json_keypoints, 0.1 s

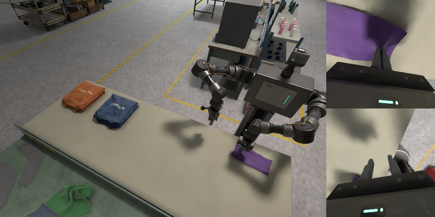R 418 -327 972, 0 0 -100, -83 -56 0, 40. L 445 -36 859, 0 0 -100, -1 -100 0, 4. Base. Camera 1361 -170 2016, -59 -38 -72, -55 83 2
{"right": {"points": [417.3, -327.7, 1091.7, 442.5, -310.4, 971.8, 392.6, -344.4, 971.6]}, "left": {"points": [445.1, -35.3, 979.3, 444.8, -47.6, 859.4, 445.0, -23.5, 859.3]}, "base": [0.0, 0.0, 0.000]}

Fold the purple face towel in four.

{"right": {"points": [417.4, -326.2, 1091.7, 442.6, -309.3, 971.8, 392.8, -343.3, 971.7]}, "left": {"points": [444.9, -39.9, 963.2, 445.0, -49.8, 843.2, 445.1, -29.8, 843.2]}, "base": [0.1, 0.0, 0.000]}
